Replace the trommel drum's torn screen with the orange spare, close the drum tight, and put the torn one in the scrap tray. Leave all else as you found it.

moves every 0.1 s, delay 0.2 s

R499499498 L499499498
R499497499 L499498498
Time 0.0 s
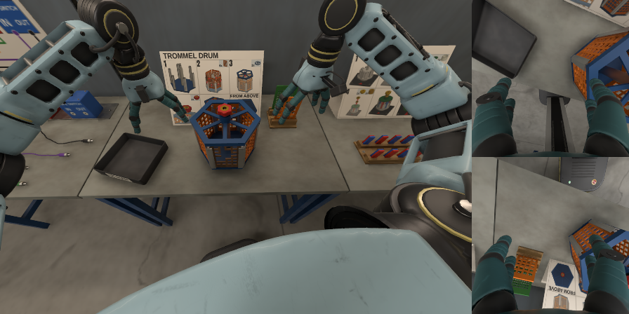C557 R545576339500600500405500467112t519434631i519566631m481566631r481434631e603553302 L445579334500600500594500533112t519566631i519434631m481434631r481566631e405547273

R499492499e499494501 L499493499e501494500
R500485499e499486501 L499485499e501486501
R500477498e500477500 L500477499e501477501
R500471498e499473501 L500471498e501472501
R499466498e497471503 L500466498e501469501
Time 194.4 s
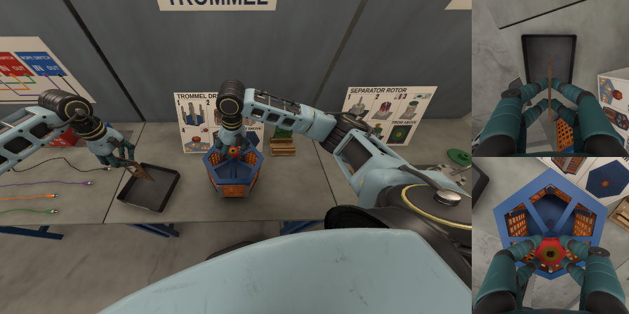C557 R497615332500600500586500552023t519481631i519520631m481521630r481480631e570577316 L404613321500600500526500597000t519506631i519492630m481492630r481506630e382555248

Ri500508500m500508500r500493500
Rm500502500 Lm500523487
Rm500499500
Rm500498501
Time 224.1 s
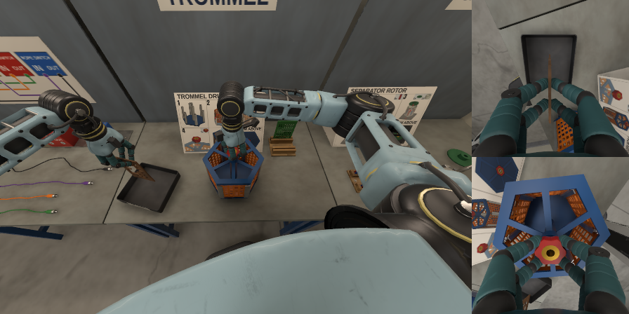C557 R497617331500600500539500408022t519481630i519519630m481518630r481482630e573564319 L405613321500600500526500597000t519506631i519492630m481492630r481506630e382555248

R501499499500539500500e498499501
R501499499500539500500
R501499498500539500500
R501498498500539500500
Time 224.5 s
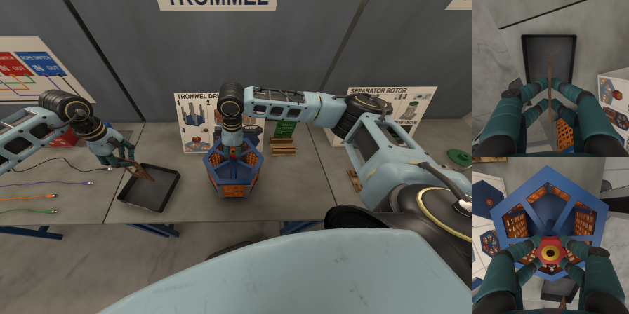C557 R497617331500600500492500400022t519481630i519519630m481518630r481483630e572565318 L405613321500600500526500597000t519506631i519492630m481492630r481506630e382555248

R501498498500539500500
R501498498500539500500
R501498497500539500500
R501498497500539500500
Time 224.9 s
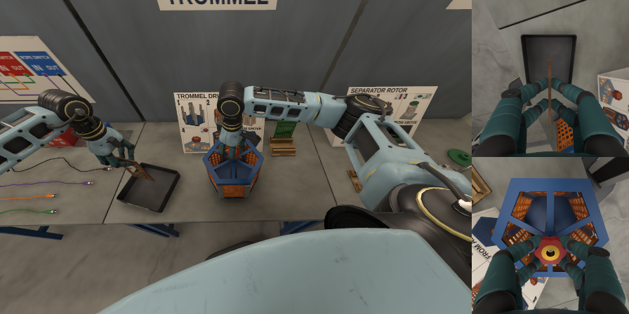C557 R497616331500600500447500415022t519481630i519519630m481518630r481483630e572565318 L405613321500600500526500597000t519506631i519492630m481492630r481506630e382555247

R501498497500538500500
R501498497500538500500
R500498497500539500500
R500498498500539500500
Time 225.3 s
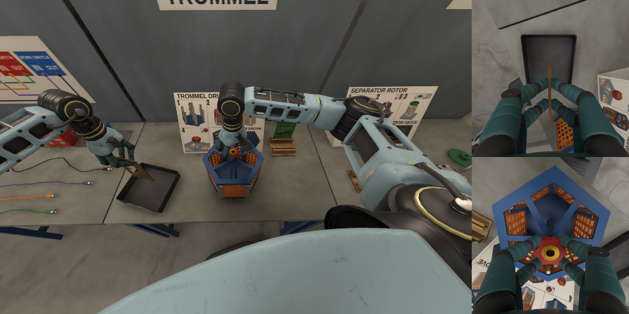C557 R497616331500600500414500448022t519481630i519519630m481518630r481482630e573566318 L405613320500600500526500597000t519506631i519492630m481492630r481506630e382555247

R500498498500539500500
R500498498500539500500e497502500
R500498498500539500500
R500498498500539500500
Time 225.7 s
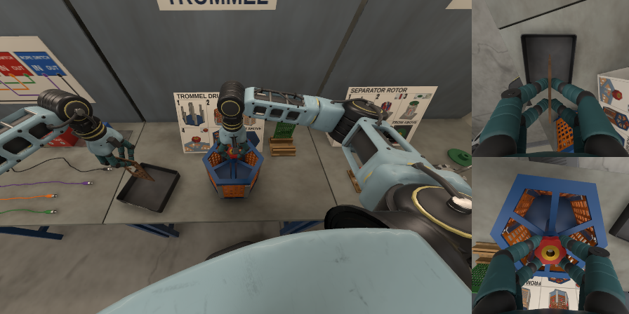C557 R497616332500600500400500493022t519481630i519519630m481518630r481482630e572568317 L404613321500600500526500597000t519506631i519492630m481492630r481506630e382555247

R500498498500539500500
R500498498500539500500
R500498498500539500500
R500498498500539500500e498502500
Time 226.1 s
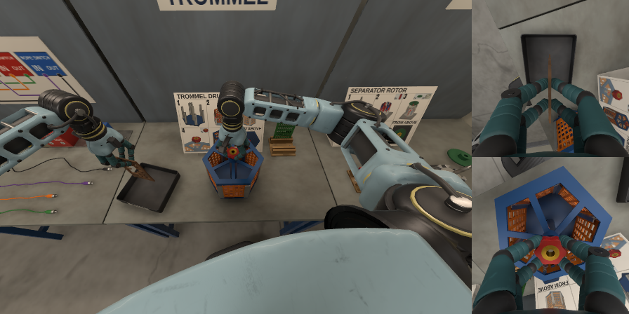C557 R497617332500600500408500540022t519481630i519519630m481518630r481483630e572569317 L404613321500600500526500597000t519506631i519492630m481492630r481506630e382555247

R500498498500539500500
R500498498500539500500
R500499498500539500500
R500499498500539500500
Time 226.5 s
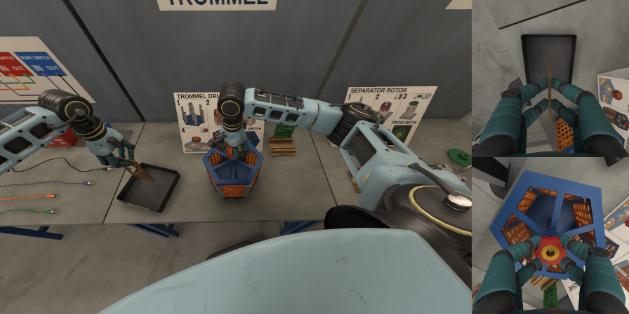C557 R497617332500600500437500578022t519481630i519519630m481518630r481483630e572570317 L404613321500600500526500597000t519506631i519492630m481492630r481506630e382555247

R500498498500539500500t499518493i501471485m501474487r501528485
R499498498500539500500
R499498498500539500500e498502500
R499498498500538500500
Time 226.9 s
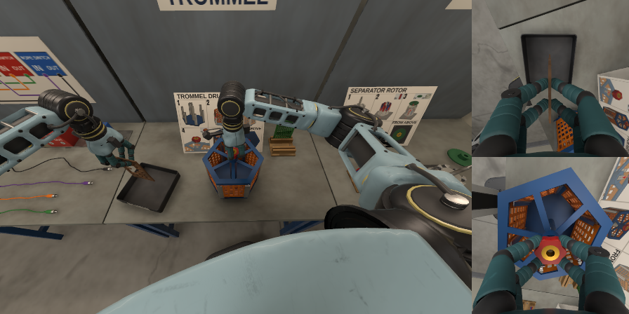C557 R497617332500600500480500598022t519481630i519519630m481518630r481483630e571572316 L404613321500600500526500597000t519506631i519492630m481492630r481506630e382555248

R499498499500538500500
R499499499500539500500
R500499499501539500500
R500498499501539500500
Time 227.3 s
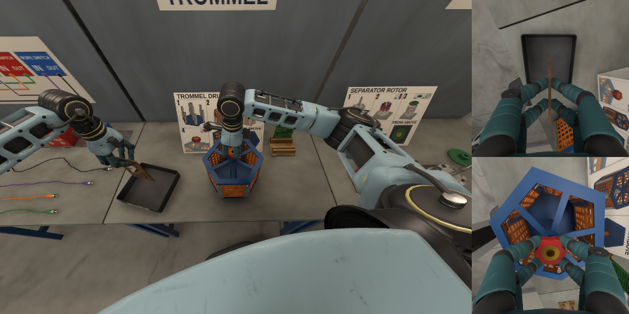C557 R497617332501600499526500597022t519481630i519519630m481518630r481483630e571573316 L404613321500600500526500597000t519506631i519492630m481492630r481506630e382555248

R500499500500539500500i501471486m501474488r501528486
R500499500500538500500i501471486m501474488r501528486
R500499499500533500500i501471486m501474488r501528486e499501500
R500498499500525500500i501471485m501474487r501528485
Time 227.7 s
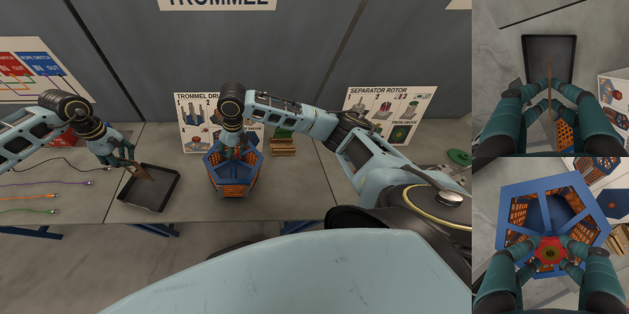C557 R498617332500600500568500574022t519481630i519519630m481518630r481483630e571576316 L404613321500600500526500597000t519506631i519492630m481492630r481506630e382555248

R501498500500515500500i501471485m501474487r501528485
Rt500513496i501479491m501482493r501520491
Rt500514495i501477489m501480491r501522489
Rt500516494i501474487m501477489r501525487
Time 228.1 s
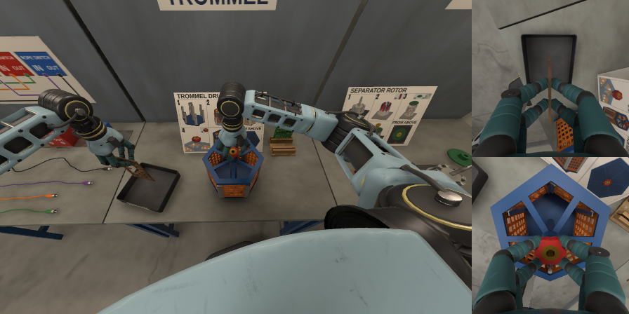C557 R498617332500600499586500552022t519481630i519519630m481518630r481483630e571576315 L404613321500600500526500597000t519506631i519492630m481492630r481506630e382555248

Rt499519492i501471485m501474487r501528485
Rt500514495i501478490m501480491r501522490
Rt500505499i500492498m500493498r500508498
Rt500499500i500501500m500501500r500499500
Rt500497500i500503500m500503500r500497500
Rt500495500i500505500m500505500r500495500
R500499499t500490500i500510500m500511500r500489500
Rr500488500
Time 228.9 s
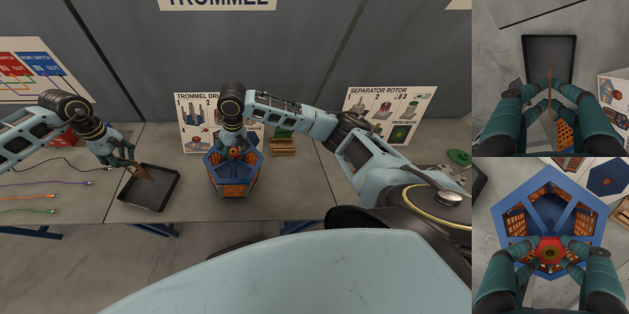C557 R498616332500600499586500551026t519479631i519521631m481520630r481480631e571576316 L404613321500600500526500597000t519506631i519492630m481492630r481506630e382555248

Rr500492500
Rt500498500i500503500r500497500
Rm500501501
hold
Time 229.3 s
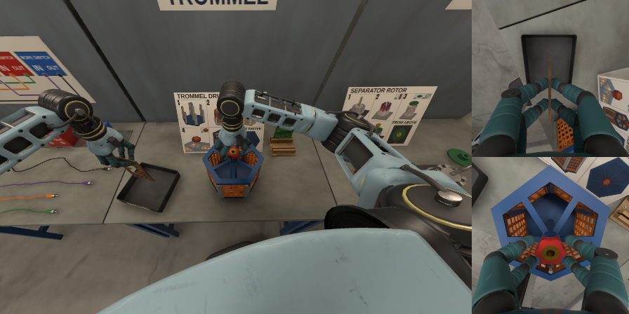C557 R497616332500600499586500551045t519469631i519530631m481530630r481469631e571576316 L404613321500600500526500597000t519506631i519492630m481492630r481506630e382555248

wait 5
R501500499500498500500
R501500499500490500500
R501500499500478500500
R501500499500462501500
R501500499500450501500
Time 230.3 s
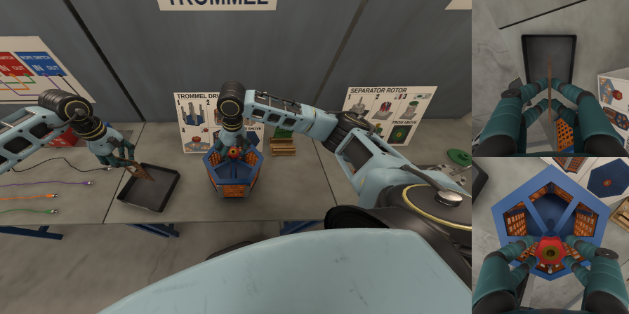C557 R498616332501600499584500554045t519469631i519530631m481530631r481469631e571576316 L404613321500600500526500597000t519506631i519492630m481492630r481506630e382555248

R501499498500442500500
R500499498500439500500
R500499499500439500500
R500500500500439500500
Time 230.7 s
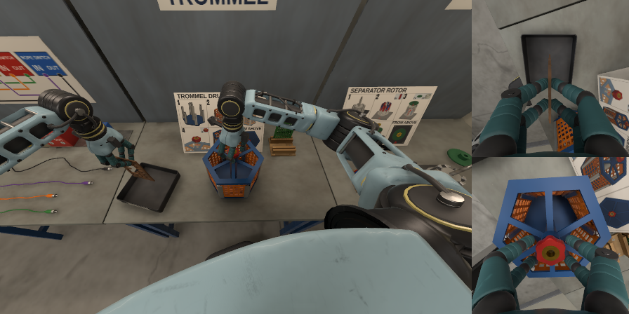C557 R497617332500600500544500590045t519469631i519530631m481530631r481469631e571574316 L404613321500600500526500597000t519506631i519492630m481492630r481506630e382555248

R501500500500439501500e501490503
R501500499500438500500
R501500499500439500500
R501499499500439500500
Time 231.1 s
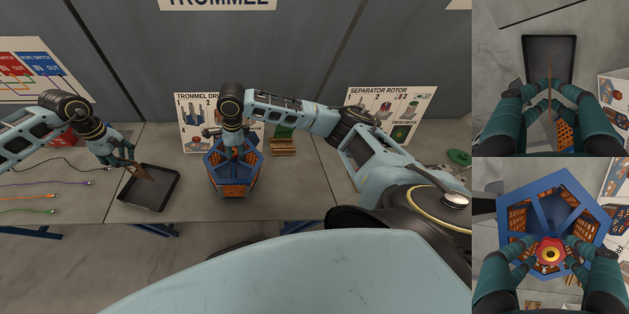C557 R497617332501600500471500596045t519469631i519530631m481530631r481469631e571572317 L404613321500600500526500597000t519506631i519492630m481492630r481506630e382555248

R501499499500439500500
R500499500500438500500
R500499500500438500500
R501499499500439500500
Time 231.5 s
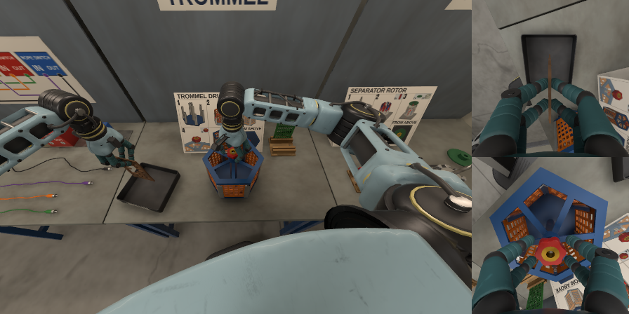C557 R497617332500600500419500559045t519469631i519530631m481530631r481469631e572569317 L404613321500600500526500597000t519506631i519492630m481492630r481506630e382555248

R501499499500439500500e500492502
R501499499500439500500
R501499499500439500500
R501500499500439500500
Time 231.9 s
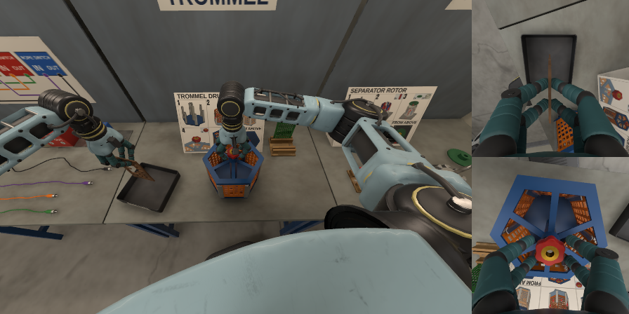C557 R497617332500600500401500488045t519469631i519530631m481530631r481469631e572568318 L404613321500600500526500597000t519506631i519492630m481492630r481506630e382555248

R500500499500439500500
R500500499500438500500
R500499498500438500500
R501499498500439500500e499493502
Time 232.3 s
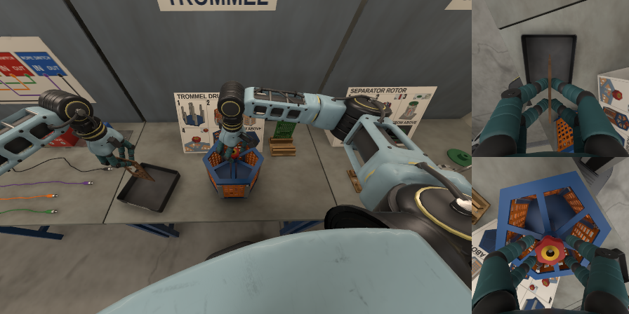C557 R497617331500600500443500418045t519469631i519530631m481530631r481469631e572566318 L404613321500600500526500597000t519506631i519492630m481492630r481506630e382555248

R501499498500439500500
R501499499501439500500
R501499499500439500500
R501499499500440500500
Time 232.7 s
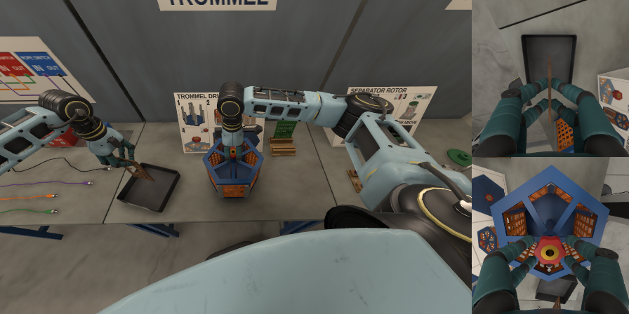C557 R497617331500600499514499401045t519469631i519530631m481530631r481469631e572564319 L404613321500600500526500597000t519506631i519492630m481492630r481506630e382555248

R501500499500449500500
R500499499500460500500
R500499499500477501500
R500499499500489501500
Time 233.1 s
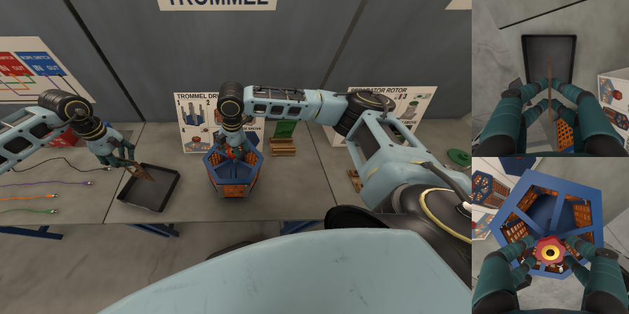C557 R497617331500600499575499434045t519469631i519530631m481530631r481469631e572563319 L404613321500600500526500597000t519506631i519492630m481492630r481506630e382555248

hold
hold
hold
Rt500505501i500495501m500494500r500505501
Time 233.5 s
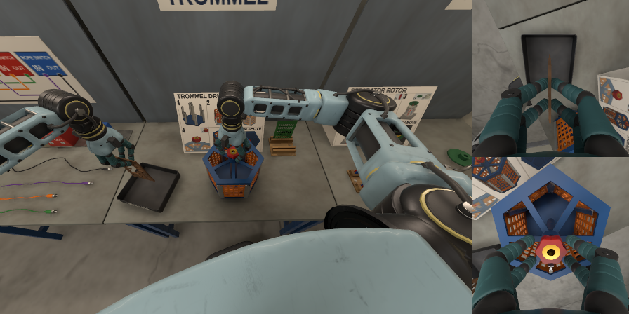C557 R497616331500600499588500452045t519469631i519530631m481530631r481469631e573562319 L404613321500600500526500597000t519506631i519492630m481492630r481506630e382555248

Rt500511501i500489501m500488500r500511501
Rt500512500i500488500m500488499r500512500
Rt500513500i500488500m500488500r500513500
Rt500503499i500495499m500495499r500505499
Rt500508497i500485495m500487495r500512495
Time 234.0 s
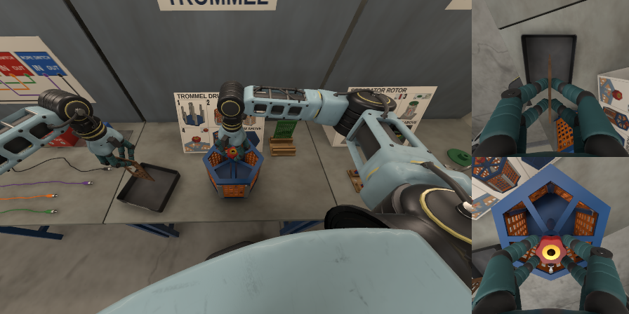C557 R497616331500600499588500452029t519478631i519523631m481522631r481477632e573562319 L404613321500600500526500597000t519506631i519492630m481492630r481506630e382555248

Rt500513494i500477490m500478490r500519491
Rt500514494
Rm500480491
hold
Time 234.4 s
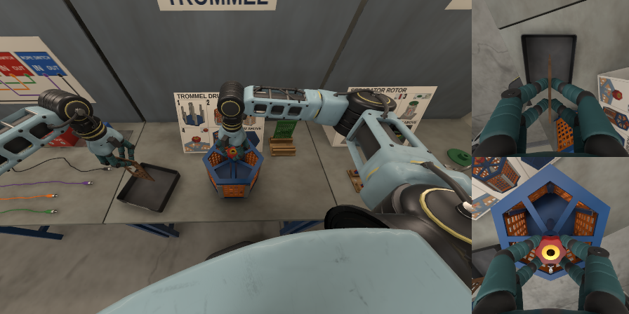C557 R497617331500600499588500452023t519481631i519520631m481518631r481483630e573563319 L404613321500600500526500597000t519506631i519492630m481492630r481506630e382555248

Rt499512495
hold
hold
Rt500514494i500476489m500478490r500520491
Rt500516493i500473487m500475488r500523489 Li500522488r500479488
Rt500518492i500470485m500472486r500526487
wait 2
R501499500501503500500
R501499499501507500500
R501499499501512500500
R501499499500516500500e498497501
R501499499500518500500t499512495i500478490m500480491r500518492
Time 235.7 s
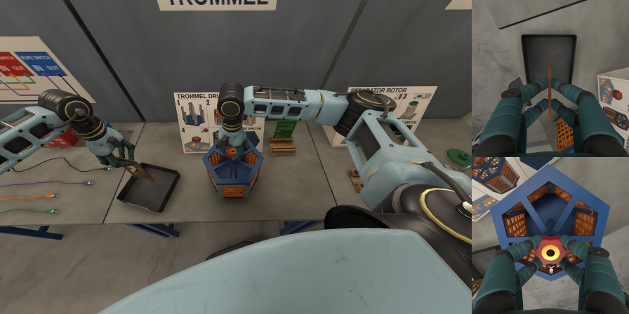C557 R497617331500600500586500449022t519482630i519520631m481518630r481483630e573563319 L404613321500600500526500597000t519506631i519492631m481492630r481506630e382555248

R501499499500519500500t499512496i500479491m500481492r500517493
R501499499500519500500
R501499499500519500500i500480491
R501498499500519500500
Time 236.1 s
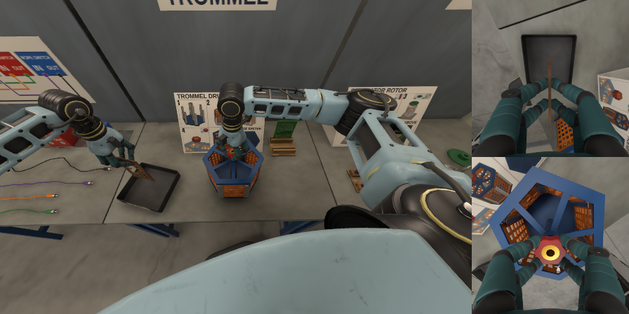C557 R497617331500600499574500433022t519481630i519519631m481518630r481483630e573562319 L404613321500600500526500597000t519506631i519492631m481492630r481506630e382555248

R501498499501518500500
R501498499501518500500
R501499499500518500500
R501499499500519500500
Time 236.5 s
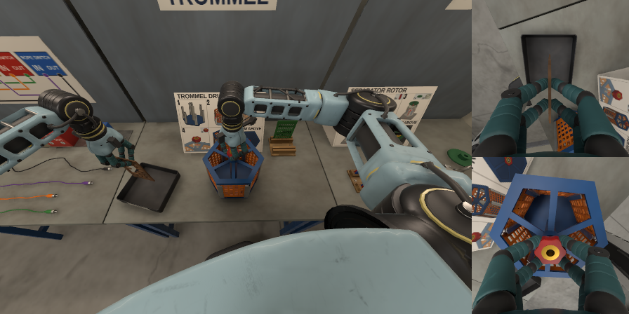C557 R497617331500600499557500418023t519481630i519519631m481518630r481482630e573563319 L405613321500600500526500597000t519506631i519492631m481492630r481506630e382555248

R501499499500519500500
R501499499500519500500
R502499499500518500500
R501499499500518500500
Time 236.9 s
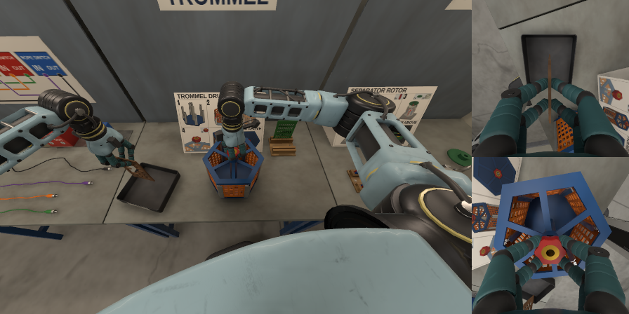C557 R497617331499600500537500407023t519481630i519519631m481518630r481482630e573563319 L405613321500600500526500597000t519506631i519492631m481492630r481506630e382555248

R501499499500519499500
R501499499500519499500t500515495i500477490m500478490r500521491
R501499499500519500500t500513496i500480492m500481492r500517493
R501499498500518500500
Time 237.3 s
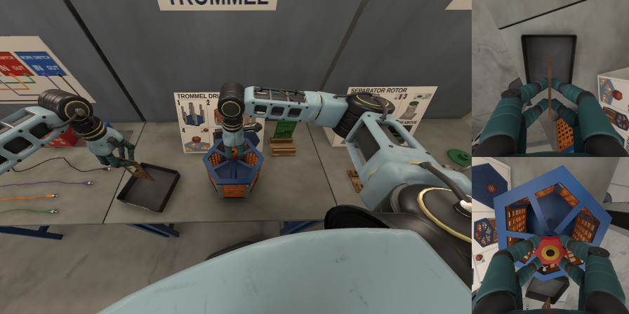C557 R497617331499600500515500401023t519481630i519519631m481518630r481482630e573564319 L405613321500600500526500597000t519506631i519492631m481492630r481506630e382555248

R502499498500518500500
R501499498500518500500
R501499498500519500500t500515495i500477490m500478490r500521491
R502499498500519500500t499517493i500474488m500475488r500524489
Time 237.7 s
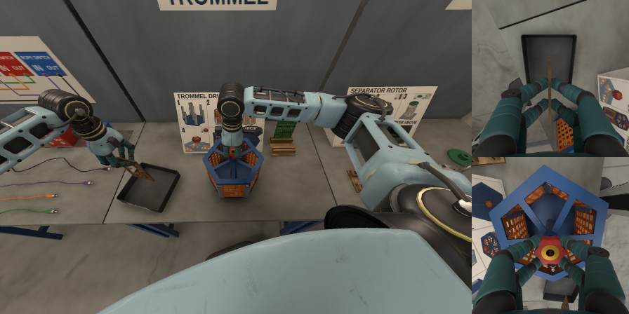C557 R497617331500600500492500400023t519481630i519519631m481518630r481482630e573565318 L405613321500600500526500597000t519506631i519492631m481492630r481506630e382555248

R502499498500519500500t499519492i500471486m500473486r500527487e499497501
R502499498500518500500
R502499498500518500500
R501498498500518500500r500526487
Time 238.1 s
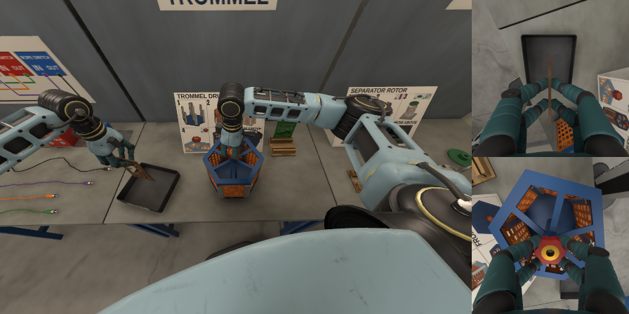C557 R497617331500600500470500405022t519481630i519519631m481517630r481482630e573565318 L405613321500600500526500597000t519506631i519492631m481492630r481506630e382555247

R501498498500519500500
R501498498500519500500
R501499498500519500500
R501499497500519500500
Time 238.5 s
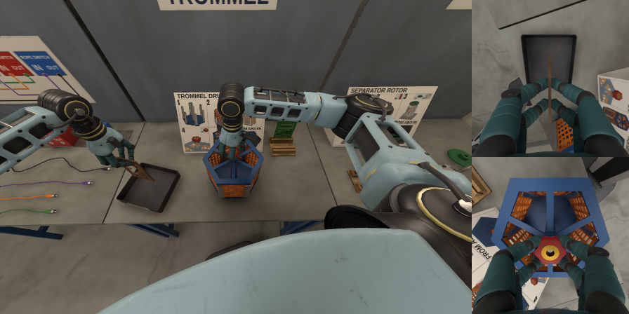C557 R497617331500600500449500414022t519481630i519519631m481517630r481482630e573565318 L405613321500600500526500597000t519506631i519492631m481492630r481506630e382555247

R501499497500518500500
R502498497499518500500
R502498498499518500500
R502498498500519500500
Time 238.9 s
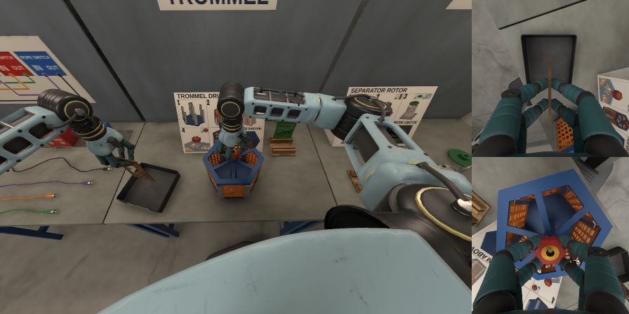C557 R497617331500600501431500428022t519481630i519519630m481517630r481482630e573565318 L405613321500600500526500597000t519506631i519492631m481492630r481506630e382555247

R501498497500519500500
R501498497500519500500
R501498497500518500500
R501498497500518500500
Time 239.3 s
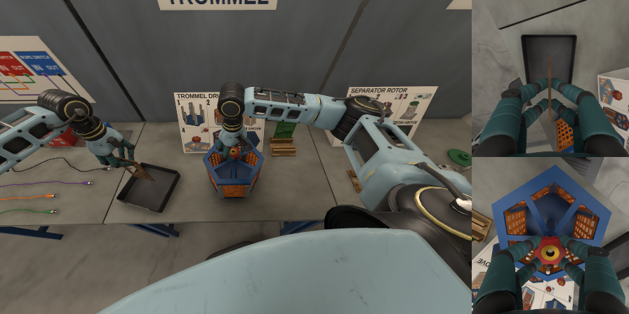C557 R497617331500600500418500443022t519481630i519519631m481517630r481482630e573566318 L405613321500600500526500597000t519506631i519492631m481492630r481506630e382555247

R501498497500518500500
R501499497500519500500
R501499497500519500500
R501499497500518500500
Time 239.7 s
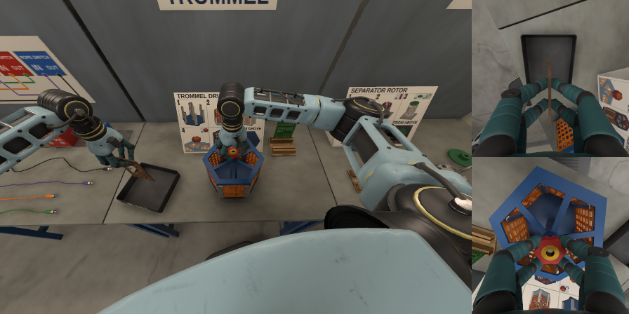C557 R497617331500600500406500465022t519481630i519519631m481517630r481482630e573567317 L405613320500600500526500597000t519506631i519492631m481492630r481506630e382555247

R501499497500518500500
R501499497500518500500
R501499497499518500500
R501499497499512500500
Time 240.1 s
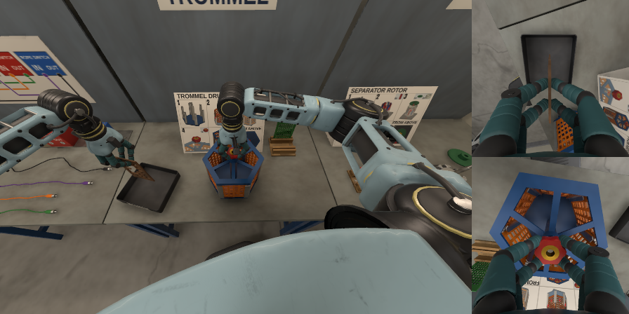C557 R497617331500600501401500488022t519481630i519519631m481517630r481482630e572568317 L405613321500600500526500597000t519506631i519492631m481492630r481506630e382555247

hold
hold
R500499497500500500500
hold
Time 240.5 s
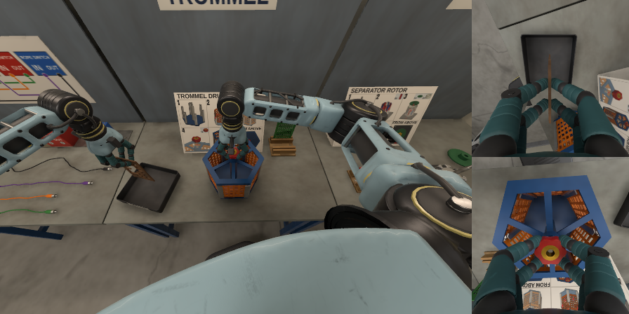C557 R497617332500600500400500504022t519481630i519519631m481517630r481483630e572568317 L405613321500600500526500597000t519506631i519492631m481492630r481506630e382555247

R500499497500501500500
R500499497500506500500
R500499497500512500500
R501499497500516500500e500499500
R501499497500518501500
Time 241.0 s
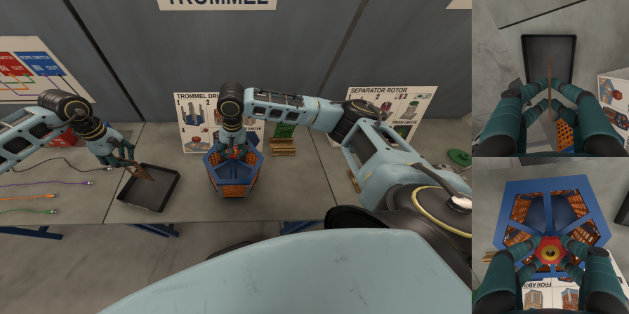C557 R497617332500600500400500505022t519481630i519519631m481517630r481483630e572568317 L405613321500600500526500597000t519506631i519492631m481492630r481506630e382555247

R501499498500518501500
R500499498500518500500
R500499498500518500500
R500499498500519500500
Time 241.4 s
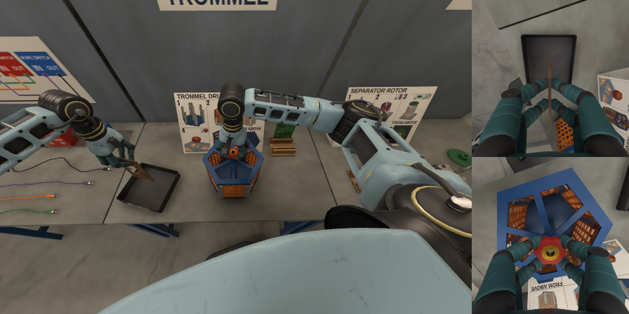C557 R497617332500600501404500527022t519481630i519519631m481517630r481483630e573569317 L405613321500600500526500597000t519506631i519492631m481492630r481506630e382555247

R500499498500519500500
R500499498500519500500
R500499498500518500500
R500499498500518500500
